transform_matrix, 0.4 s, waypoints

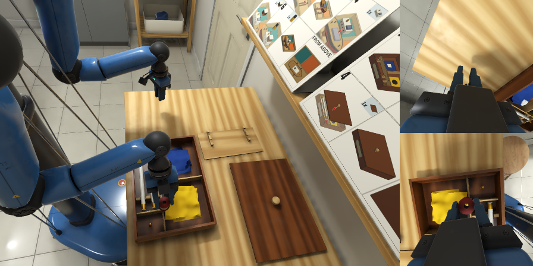R 315 -229 897, 6 -38 -92, -99 -14 -1, 36. L 328 260 896, 0 0 -100, 48 -88 0, 18. Base. Camera 295 -492 1619, 20 58 -79, 98 -16 13
right matrix: 0.123 -0.991 0.057 0.315 -0.914 -0.135 -0.383 -0.229 0.387 -0.005 -0.922 0.897; gripper: 0.036
left matrix: 0.877 0.480 -0.002 0.328 0.480 -0.877 0.000 0.260 -0.002 -0.001 -1.000 0.896; gripper: 0.018
base: 0.000 0.000 0.000

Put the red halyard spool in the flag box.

right matrix: 0.057 -0.998 0.029 0.266 -0.919 -0.063 -0.389 -0.274 0.390 -0.004 -0.921 0.894; gripper: 0.001
left matrix: 0.877 0.480 -0.002 0.328 0.480 -0.877 0.001 0.260 -0.001 -0.002 -1.000 0.896
